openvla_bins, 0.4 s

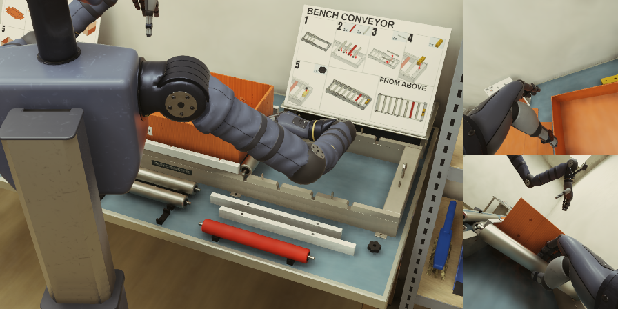R 100 -39 1735, -59 42 68, -70 -70 -17, 29, tips 14 24 124, 20 68 125, 4 68 126, -13 67 121, -28 65 110. L -221 -363 1692, 2 79 62, -3 62 -78, 96, tips 15 12 123, 21 -106 124, 4 -106 125, -13 -107 122, -28 -104 102. Base. Camera 1132, -2 -78 -62

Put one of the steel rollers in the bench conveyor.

128 133 131 128 128 128 39 129 128 128 128 128 128 128 128 128 128 129 128 128 128 128 128 128 128 128 128 128 255 128 128 128 128 128 128 128 128 128 128 128 128 128 128 128 128 128 128
